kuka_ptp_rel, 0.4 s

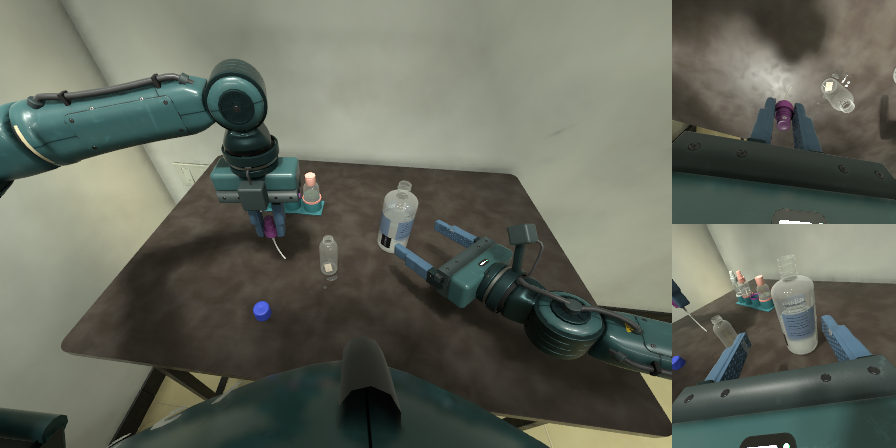R joints 55 70 -89 136 -34 -30 -82, 427 -116 99, 76 62 -18, 64 -77 0, 90. L joints 93 41 -84 113 95 -96 78, 404 142 127, 0 0 -100, 10 -100 0, 22. Torso joints 268. Base. Head 5 45. Camera 110 7 441, 70 6 -71, 9 -100 0

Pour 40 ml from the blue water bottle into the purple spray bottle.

R: PTP_REL {A1 2.32, A2 -2.24, A3 0.53, A4 -3.10, A5 3.76, A6 -0.07, A7 -1.24}
L: PTP_REL {A1 -1.62, A2 -0.22, A3 -0.77, A4 0.19, A5 -1.93, A6 1.18, A7 -5.02}
L: GRIP(0.0)
